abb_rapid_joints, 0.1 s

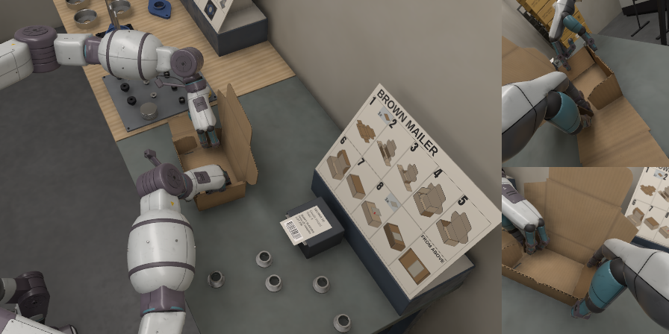R joints 90 46 -72 120 36 -74 82, 706 -62 63, 6 24 -97, 100 -7 5, 65, tips 22 2 154, 23 119 155, 9 54 86. L joints 94 41 -71 82 107 -66 -67, 784 131 24, 8 -8 -99, 8 99 -8, 0, tips 22 -48 152, 32 -63 154, 6 -68 154. Torso joints 426. Base. Camera 487 -785 1201, 26 53 -81, 90 -44 0
T_ROB_R: MoveAbsJ [90.0,45.5,-72.5,119.6,36.1,-74.2,81.7], vmax, fine, tool0;
T_ROB_R: g_MoveTo 64.6;
T_ROB_R: Set_thumb [21.7,1.9,154.2];
T_ROB_R: Set_index [22.8,119.4,155.5];
T_ROB_R: Set_middle [8.8,54.4,85.9];
T_ROB_L: MoveAbsJ [94.3,41.3,-70.7,81.7,106.8,-65.9,-66.6], vmax, fine, tool0;
T_ROB_L: g_MoveTo 0.0;
T_ROB_L: Set_thumb [21.5,-47.7,152.1];
T_ROB_L: Set_index [31.7,-62.8,154.2];
T_ROB_L: Set_middle [5.6,-67.7,153.9];
Set_torso [425.8];
Set_base [0.0,0.0,0.0];

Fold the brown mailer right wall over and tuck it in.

T_ROB_R: MoveAbsJ [92.6,43.0,-74.0,117.8,38.2,-79.9,78.4], vmax, fine, tool0;
T_ROB_R: g_MoveTo 63.2;
T_ROB_R: Set_thumb [21.0,1.7,153.4];
T_ROB_R: Set_index [21.2,116.8,155.8];
T_ROB_R: Set_middle [8.8,54.4,85.7];
T_ROB_L: MoveAbsJ [93.0,40.7,-70.8,80.0,107.3,-65.3,-68.4], vmax, fine, tool0;
T_ROB_L: g_MoveTo 0.1;
T_ROB_L: Set_thumb [25.3,-77.1,139.6];
T_ROB_L: Set_index [28.2,-42.7,144.4];
T_ROB_L: Set_middle [6.4,-57.1,149.0];
Set_torso [424.8];
